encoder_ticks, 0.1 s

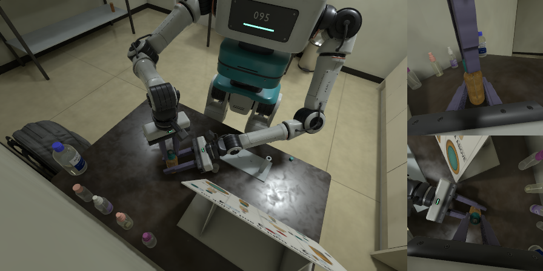R joints 62 23 -59 81 -119 103 -4, 526 -139 113, 0 1 -100, 78 -62 0, 29. L joints 32 10 -65 73 -141 8 -6, 537 -156 36, 54 -78 -31, -83 -56 -1, 41. Torso joints 367. Base. Camera 828 73 695, -58 -19 -79, -38 92 6
2753,2309,1377,2969,694,3215,2004,29,2410,2164,1303,2878,445,2145,1974,41,367,0,0,2048

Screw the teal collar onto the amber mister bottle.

2751,2307,1381,2967,692,3220,2304,26,2411,2166,1303,2880,448,2142,1977,35,365,0,0,2048
